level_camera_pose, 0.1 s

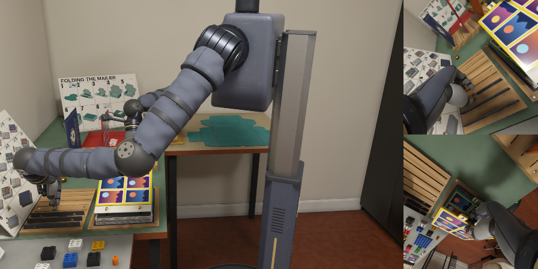R -243 515 1055, 10 33 -94, -2 95 33, 0, tips 16 38 124, 24 53 125, 7 54 125, -10 43 56, -22 42 51. L -438 574 904, 0 100 0, 11 0 -99, 3, tips 15 -33 124, 16 -60 125, 6 -43 74, -10 -40 66, -21 -39 60. Base. Camera 631, 1 35 94, 100 -2 0
R439629514510533406498595533000t500500500i500500500m500500500r500500500l500500500 L390644476500600500511500401003t500500500i500500500m500500500r500500500l500500500 B500500500

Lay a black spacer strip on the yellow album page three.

R439631514510538408497593538000t502515495i498493497m499495498r500499500l501500500 L391648476500600500511500401003
